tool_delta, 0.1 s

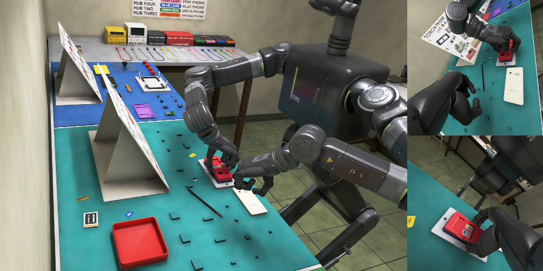R 125 603 921, 0 100 0, 92 0 38, 45, tips 15 17 124, 24 77 125, 7 77 125, -10 43 56, -22 41 51. L 180 526 699, 0 100 0, 89 0 -46, 4, tips 17 -33 107, 18 -61 108, 6 -43 74, -10 -40 66, -21 -39 59. Base. Camera 634, 6 47 88, 99 -12 0

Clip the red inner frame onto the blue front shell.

R499499501500500500485t502529493i499486497m499485496r500500500l500500500 L500500500t500500500i499500500m500500500r500500500l500500499
